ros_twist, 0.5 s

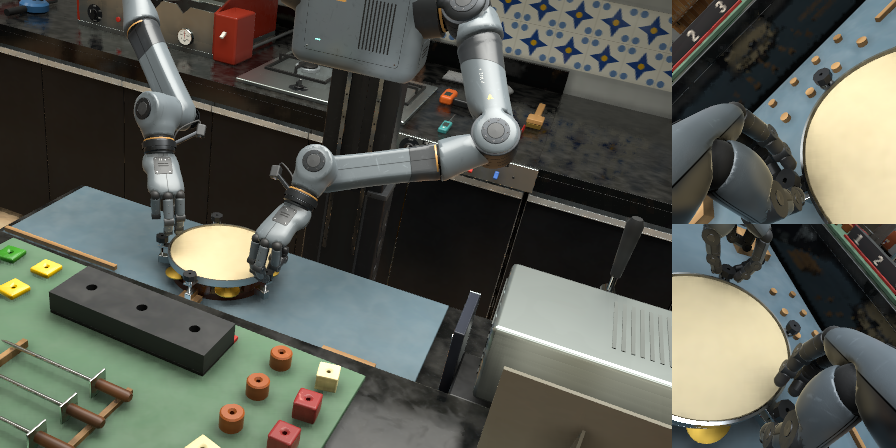R 481 -226 98, -2 1 -100, 81 59 -1, 38, tips 17 20 124, 26 74 125, 6 74 124, -13 41 66. L 517 -2 76, 4 0 -100, -97 24 -4, 17, tips 18 -30 123, 25 -64 125, 6 -64 125, -13 -40 65. Base. Camera 1590 373 815, -85 -20 -48, -30 94 14

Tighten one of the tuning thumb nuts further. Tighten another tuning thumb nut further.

right_twist: {linear: {x: 0.036, y: -0.017, z: -0.010}, angular: {x: -0.01, y: 0.00, z: -0.46}}
right_gripper: {position: 0.038}
right_thumb: {thumb_x: 0.000, thumb_y: 0.000, thumb_z: 0.000}
right_index: {index_x: 0.000, index_y: 0.000, index_z: 0.000}
right_middle: {middle_x: 0.000, middle_y: 0.000, middle_z: 0.000}
right_ring: {ring_x: 0.000, ring_y: 0.000, ring_z: 0.000}
left_twist: {linear: {x: 0.001, y: 0.001, z: -0.002}, angular: {x: 0.01, y: 0.00, z: -0.83}}
left_gripper: {position: 0.000}
left_thumb: {thumb_x: 0.002, thumb_y: -0.006, thumb_z: -0.003}
left_index: {index_x: 0.000, index_y: 0.003, index_z: -0.002}
left_middle: {middle_x: 0.000, middle_y: 0.005, middle_z: -0.003}
left_ring: {ring_x: 0.000, ring_y: 0.000, ring_z: -0.009}
cmd_vel: {linear: {x: 0.000, y: 0.000}, angular: {z: 0.000}}
